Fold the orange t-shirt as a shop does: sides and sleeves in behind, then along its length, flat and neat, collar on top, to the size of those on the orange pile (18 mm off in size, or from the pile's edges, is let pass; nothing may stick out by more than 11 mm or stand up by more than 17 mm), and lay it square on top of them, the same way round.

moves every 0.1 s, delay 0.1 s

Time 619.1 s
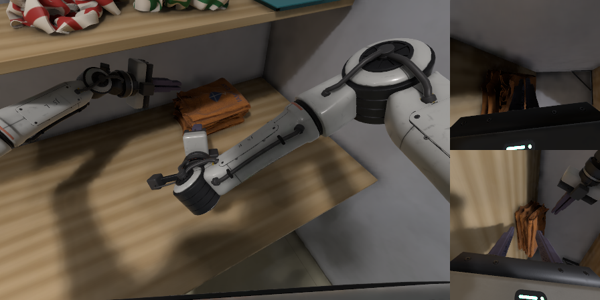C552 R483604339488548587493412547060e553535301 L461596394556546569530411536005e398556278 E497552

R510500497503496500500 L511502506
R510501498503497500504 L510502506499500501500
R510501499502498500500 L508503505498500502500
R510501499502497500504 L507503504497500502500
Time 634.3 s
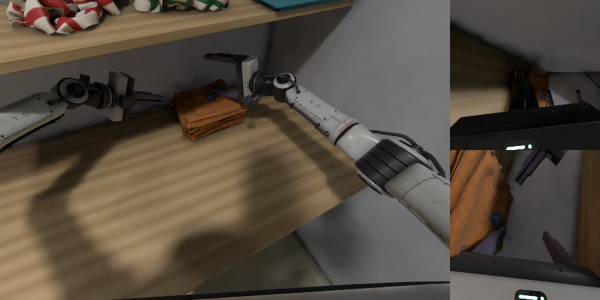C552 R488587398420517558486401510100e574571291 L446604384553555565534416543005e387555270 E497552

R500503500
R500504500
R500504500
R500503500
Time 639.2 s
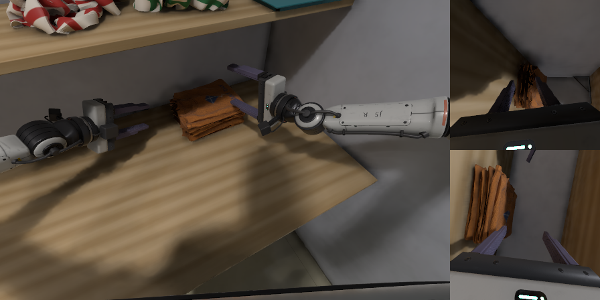C552 R507584375437516576490401512100e606540287 L438603361543545578521411539057e372554245 E497552

R509503482500506500500 L494499473501494499515
R509504482501506500500 L494499472502494499500
R507506483501506501500 L495499472502494500514e498511469
R506507484501505501500 L496499475502494500500e501514471
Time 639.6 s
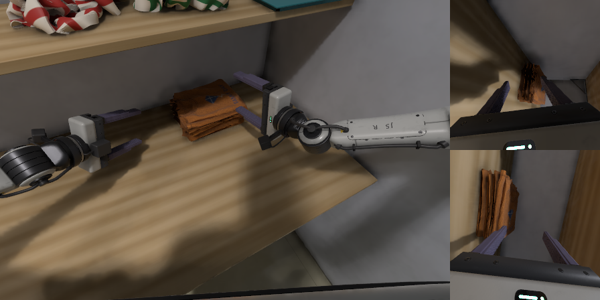C552 R511585367444515581491401512100e609540285 L435603348536543583517410539086e369558232 E497552

R505507486501505500500 L498500478501495499500e505519471
R504508486501505500500 L498500478501496499500e510526468
R503510484501505501500 L497500476501495500500e515532462
R503511483501505501500 L497500474501494500500e520533459
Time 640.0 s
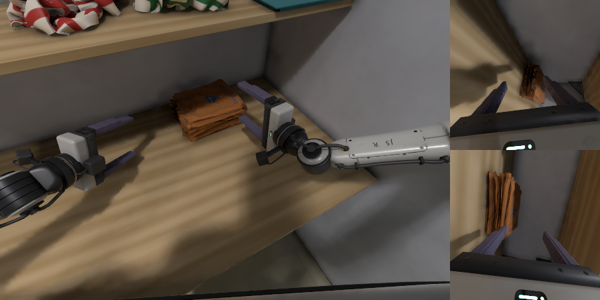C552 R513589360451514586492401511100e610543284 L434602338530541586513409539100e371566218 E497552

R503512484501505500500 L497499475502494500500e525532459
R502512485501505500500 L498499476502494500500e529530461
R501511486501505501500 L499499478501495499500e531527463
R501511487501505501500 L499499480501496499500e532522466
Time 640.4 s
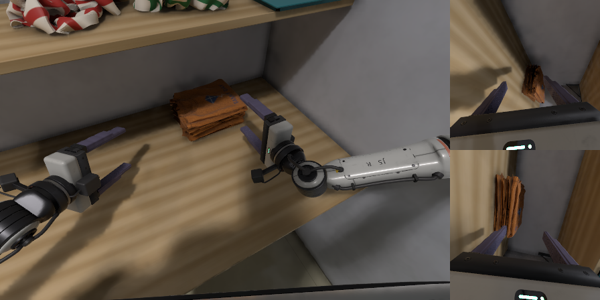C552 R515594353457512590494401511100e608548284 L432602327522539589510408538100e381579201 E497552

R501511489500504500500 L500500481501496500500e532518470
R501510490500503500500 L501499483501496500500e530515473
R501509491501503501500 L500499485501496500500e528512477
R500507493501503501500 L500500488e522507482
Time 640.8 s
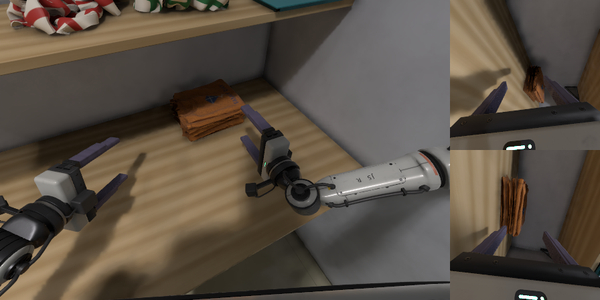C552 R515598348463511592495401510100e606554285 L432601318517537591507407537100e394588187 E497552

R500503497 Le511503491
hold
hold
hold
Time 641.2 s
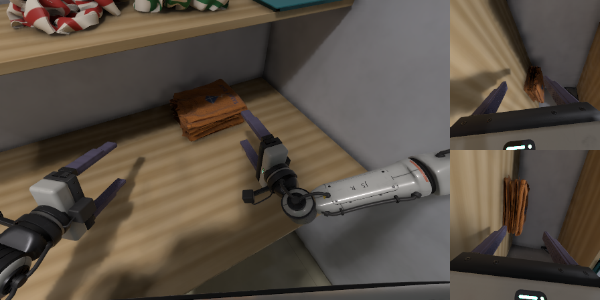C552 R515600346465510593496401509100e604557285 L432601315515537592507407537100e400589182 E497552

hold
hold
L501500500
hold
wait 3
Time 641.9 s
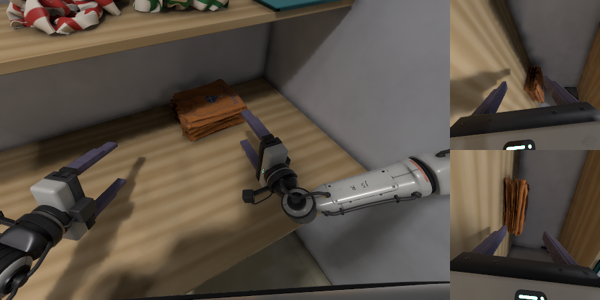C552 R515600346465510593496401509100e604557285 L432601315515537592507407537100e400590183 E497552

hold
hold
hold
hold
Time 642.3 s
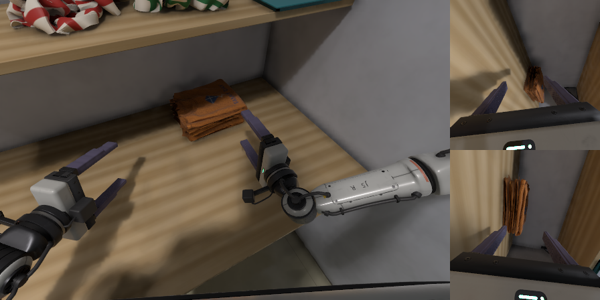C552 R515600346465510593496401509100e604557285 L432601315515537592506407537100e400590183 E497552

done
